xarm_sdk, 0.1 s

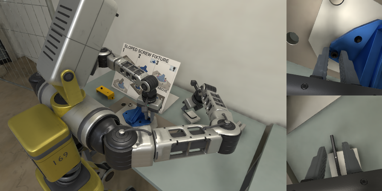R 562 -155 54, 18 47 -87, 93 -36 0, 30. L 362 -57 66, 0 -1 -100, -22 98 -1, 20. Base. Camera -119 -455 713, 58 52 -63, 66 -75 -1
right.set_servo_cartesian([561.9, -155.4, 53.9, -180.0, -30.0, 68.7])
right.set_gripper_position(229)
left.set_servo_cartesian([362.4, -57.2, 65.9, -179.7, -0.1, -167.3])
left.set_gripper_position(153)
base.move(0.0, 0.0, 0.0)

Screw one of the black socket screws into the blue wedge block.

left.set_servo_cartesian([362.2, -57.1, 66.5, -179.7, -0.1, -138.3])
base.move(-0.1, 0.0, 0.0)
